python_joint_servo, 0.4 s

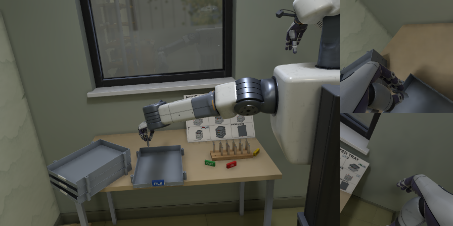R joints 95 12 -50 81 51 -112 50, 608 -47 553, 0 0 -100, 100 0 0, 96, tips 15 -12 123, 21 106 124, 4 106 125, -13 107 122, -28 104 102. L joints 36 71 -49 71 38 -66 85, 503 690 125, 1 4 -100, -26 -96 -4, 3, tips 15 -37 124, 24 -54 125, 6 -58 125, -10 -43 56, -22 -42 51. Torso joints 755. Base. Camera -737 332 761, 92 17 -36, 15 -99 -8
right.servo_j([1.661, 0.215, -0.878, 1.414, 0.896, -1.950, 0.869])
right.gripper.move(0.096)
right.move_thumb(0.015, -0.012, 0.123)
right.move_index(0.021, 0.106, 0.124)
right.move_middle(0.004, 0.106, 0.125)
right.move_ring(-0.013, 0.107, 0.122)
right.move_little(-0.028, 0.104, 0.102)
left.servo_j([0.631, 1.242, -0.854, 1.243, 0.660, -1.151, 1.484])
left.gripper.move(0.003)
left.move_thumb(0.015, -0.037, 0.124)
left.move_index(0.024, -0.054, 0.125)
left.move_middle(0.006, -0.058, 0.125)
left.move_ring(-0.010, -0.043, 0.056)
left.move_little(-0.022, -0.042, 0.051)
torso.move(0.755)
base.move(0.000, 0.000, 0.000)

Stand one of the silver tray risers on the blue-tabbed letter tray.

right.servo_j([1.661, 0.216, -0.877, 1.415, 0.897, -1.950, 0.869])
left.servo_j([0.694, 1.137, -0.830, 0.901, 0.654, -1.014, 1.325])
left.gripper.move(0.000)
left.move_thumb(0.015, -0.049, 0.120)
left.move_index(0.023, -0.049, 0.124)
left.move_middle(0.006, -0.051, 0.121)
